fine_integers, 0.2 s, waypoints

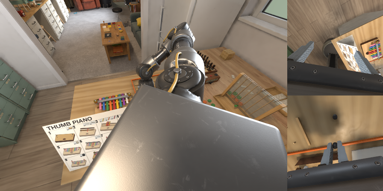R 235 -450 855, 0 0 -100, -66 75 0, 13. L 623 108 1280, 0 0 -100, 0 -100 0, 110. Head -66 52. Camera 80 -69 1499, 25 -56 -79, -91 -41 0
23537,-45028,85519,-11156,29348,56,1315,62330,10809,127981,-31412,0,-6,11000,-11529,9062

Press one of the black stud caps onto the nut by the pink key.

30702,-44657,89554,-11102,29326,-79,39,62419,10808,127891,-31414,3,3,11000,-11510,9063
